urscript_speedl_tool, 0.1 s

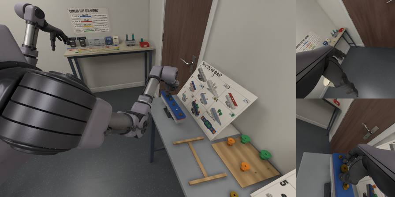R 133 521 716, 0 100 -1, 34 1 94, 33, tips 15 23 124, 23 71 125, 5 71 125, -11 40 67, -27 38 60. L -555 277 895, 0 100 0, -35 0 -94, 96, tips 15 12 123, 26 -105 124, 5 -106 125, -16 -106 122, -40 -102 103. Base. Camera 623, 0 62 79, 100 -1 0

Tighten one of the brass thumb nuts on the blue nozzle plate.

speedl(in_tool([0.000, 0.000, 0.000, 0.01, -0.03, -0.33]), a=5) # right
rq_move(165) # right
set_thumb([0.000, 0.000, 0.000]) # right
set_index([0.000, 0.000, 0.000]) # right
set_middle([0.000, 0.000, 0.000]) # right
set_ring([0.000, 0.000, 0.000]) # right
set_little([-0.002, -0.012, -0.001]) # right
speedl(in_tool([0.000, 0.000, 0.000, 0.00, 0.00, 0.00]), a=5) # left
rq_move(0) # left
set_thumb([0.000, 0.000, 0.000]) # left
set_index([0.000, 0.000, 0.000]) # left
set_middle([0.000, 0.000, 0.000]) # left
set_ring([0.000, 0.000, 0.000]) # left
set_little([0.000, 0.000, 0.000]) # left
set_base([0.000, 0.000, 0.00])
